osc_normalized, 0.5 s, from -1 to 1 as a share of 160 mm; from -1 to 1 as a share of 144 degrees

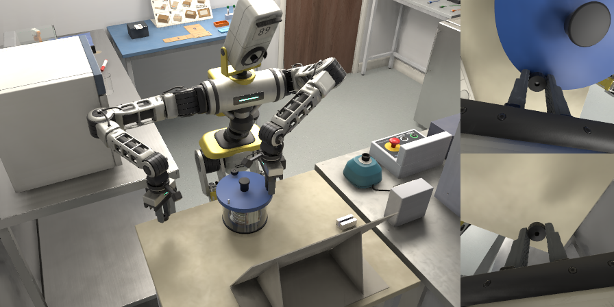R 351 -394 77, 0 0 -100, 66 -75 0, 25. L 421 -51 144, 0 0 -100, -99 13 0, 25. Base. Camera 1375 -502 1061, -76 26 -59, 34 94 -3

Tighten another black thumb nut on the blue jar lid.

[0.000, 0.000, 0.000, 0.000, 0.000, 0.000, 0.64, -0.004, -0.002, 0.001, -0.001, 0.000, -0.074, 0.64, 0.000, 0.000, 0.000]
